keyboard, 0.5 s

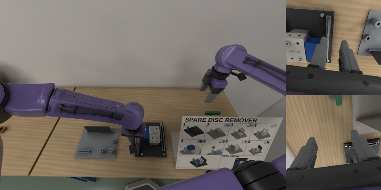R 309 443 385, -1 100 1, -1 1 -100, 68. L -40 560 209, -1 100 -2, -99 -1 13, 26. Base. Camera 704, 0 76 65, 100 0 0

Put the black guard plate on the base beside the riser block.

L> a44 w19 k2 e18 j2
